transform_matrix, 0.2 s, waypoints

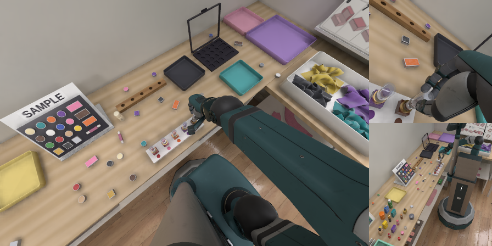R 151 368 120, -2 -3 -100, 29 96 -3, 13, tips 16 33 124, 22 60 125, 4 60 125. Base. Head 52 69. Camera -25 217 606, 23 28 -93, 78 -62 0
matrix: -0.956 0.292 -0.018 0.151 0.292 0.956 -0.028 0.368 0.009 -0.032 -0.999 0.120; gripper: 0.013; thumb: 0.016 0.033 0.124; index: 0.022 0.060 0.125; middle: 0.004 0.060 0.125
base: 0.000 0.000 0.000
head: 0.900 1.200

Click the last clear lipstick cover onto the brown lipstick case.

matrix: -0.956 0.292 -0.017 0.151 0.292 0.956 -0.028 0.369 0.008 -0.031 -0.999 0.118; gripper: 0.000; thumb: 0.018 0.055 0.116; index: 0.021 0.046 0.119; middle: 0.004 0.052 0.122
